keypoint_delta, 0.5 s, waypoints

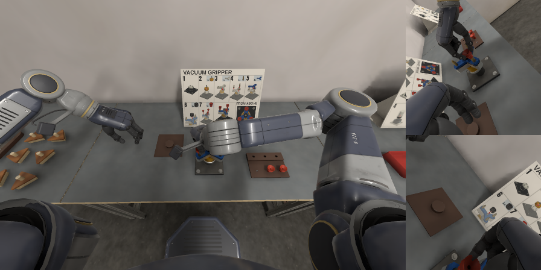R -14 432 272, 1 100 2, -40 -1 92, 9, tips 15 29 124, 15 62 125, 6 45 62, -10 42 56, -22 42 51. L -262 392 282, 0 100 0, -100 0 -9, 35, tips 16 -22 125, 24 -72 126, 7 -72 125, -10 -40 66, -21 -39 60. Base. Head 0 52. Camera 592, 0 79 61, 100 0 0

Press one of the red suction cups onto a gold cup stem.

R500496500497499509504499492t502519494i503482493m500500500r500500500l501499500 L500500500496499499505499500t500500500i500501500m500500500r500500499l500500500 B500500500
